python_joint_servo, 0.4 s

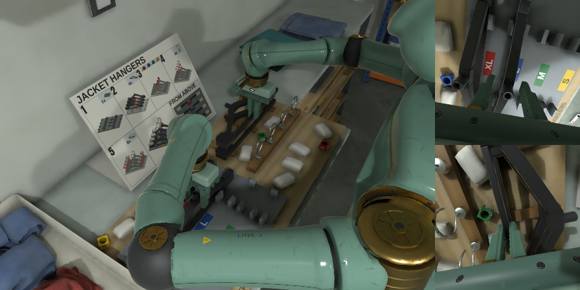R joints 76 41 -69 93 111 -117 -4, 530 -236 82, 0 0 -100, 100 0 0, 8. L joints 93 36 -92 104 117 -104 10, 480 148 105, -1 0 -100, -100 0 1, 42. Torso joints 288. Base. Camera 132 580 807, 40 -60 -69, -84 -54 -1
right.servo_j([1.319, 0.723, -1.212, 1.616, 1.942, -2.034, -0.070])
right.gripper.move(0.008)
left.servo_j([1.624, 0.635, -1.599, 1.812, 2.038, -1.814, 0.183])
left.gripper.move(0.042)
torso.move(0.288)
base.move(0.000, 0.000, 0.000)

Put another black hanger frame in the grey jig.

right.servo_j([1.487, 0.742, -1.209, 1.753, 2.084, -2.146, 0.116])
right.gripper.move(0.000)
left.servo_j([1.817, 0.598, -1.586, 1.776, 2.278, -1.934, 0.237])
torso.move(0.289)
